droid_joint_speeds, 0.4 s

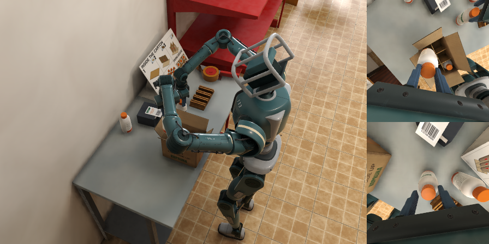R joints 105 24 -120 91 105 -66 10, 486 -107 1003, 0 0 -100, 77 -64 0, 50. L joints 121 39 -101 99 -66 94 15, 440 161 1211, 1 0 -100, -69 -72 0, 33. Torso joints 485. Base. Camera -48 1089 2432, 25 -58 -78, -92 -39 -1

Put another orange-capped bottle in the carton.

[0.01, 0.00, 0.00, 0.01, 0.00, 0.00, 0.00, 0.55, -0.15, 0.07, -0.16, 0.24, -0.19, -0.28, 0.03, 0.79, -0.002, 0.000, 0.000, 0.000]
